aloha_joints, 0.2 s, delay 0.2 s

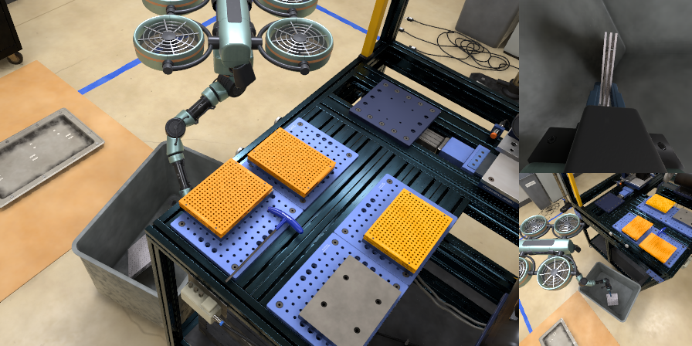R joints 59 74 -123 72 37 -65 35, 514 -326 177, 20 -62 -76, 8 -76 64, 18. Torso joints 18. Camera 1616 -113 1966, -63 11 -77, 8 99 7
[1.032, 1.288, -2.141, 1.256, 0.643, -1.134, 0.618, 0.22, 0.018]

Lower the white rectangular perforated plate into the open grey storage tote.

[1.030, 1.285, -2.141, 1.258, 0.634, -1.139, 0.624, 0.00, 0.007]
